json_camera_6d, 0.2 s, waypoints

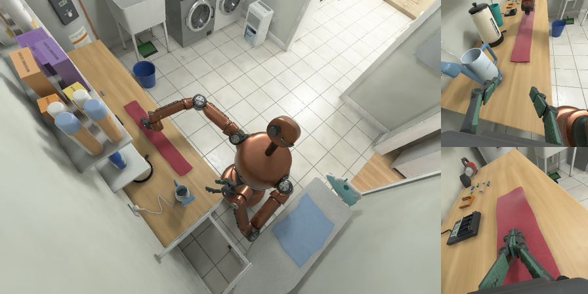R -632 -222 1718, -66 -26 70, 72 -49 50, 0. L -51 256 1414, -72 -4 69, 65 -38 66, 82. Camera 2450, 11 -40 -91
{"right": {"position": [-0.632, -0.222, 1.718], "rotation": [-0.216, -0.833, -0.509, 0.718, -0.488, 0.495], "gripper": 0.000}, "left": {"position": [-0.051, 0.256, 1.414], "rotation": [-0.232, -0.926, -0.299, 0.654, -0.376, 0.656], "gripper": 0.082}}

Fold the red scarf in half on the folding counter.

{"right": {"position": [-0.656, -0.249, 1.729], "rotation": [-0.215, -0.832, -0.511, 0.716, -0.490, 0.497], "gripper": 0.000}, "left": {"position": [-0.052, 0.256, 1.414], "rotation": [-0.233, -0.926, -0.298, 0.655, -0.376, 0.656], "gripper": 0.083}}
